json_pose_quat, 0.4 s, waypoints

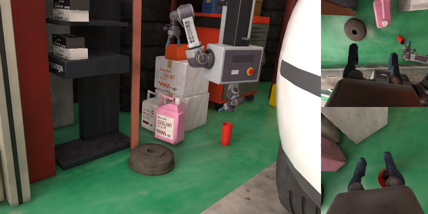R 257 -192 258, 78 0 -63, 0 -100 0, 40. L 346 218 719, 0 0 -100, 0 -100 0, 72. Base. Camera -1300 1128 923, 84 -43 -32, -44 -90 6
{"right": {"position": [0.257, -0.192, 0.258], "rotation": [0.001, 0.901, 0.001, 0.433], "gripper": 0.040}, "left": {"position": [0.346, 0.218, 0.719], "rotation": [0.000, 1.000, 0.001, -0.001], "gripper": 0.072}, "base": [0.000, 0.000, 0.000]}

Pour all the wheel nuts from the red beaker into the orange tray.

{"right": {"position": [0.150, -0.207, 0.229], "rotation": [0.001, 0.930, 0.001, 0.367], "gripper": 0.072}}
